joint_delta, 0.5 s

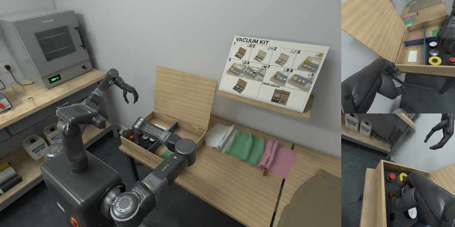R joints 100 9 -90 97 70 -58 37, 459 148 64, 0 0 -100, 54 84 0, 10, tips 15 29 124, 15 65 125, 6 44 74, -10 40 66, -21 39 60. L joints 103 34 -56 24 95 -99 -56, 636 367 177, -15 -10 -98, -57 82 1, 31, tips 15 -23 124, 21 -70 125, 4 -70 125, -12 -70 121, -27 -72 109. Torso joints 186. Base. Camera -85 -551 903, 63 49 -60, 58 -81 -6

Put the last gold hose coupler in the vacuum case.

R533500535494547467481499t500500500i500500500m500500500r500500500l500500500 L500500500500500500500501t500501500i500500500r500500500l500500500
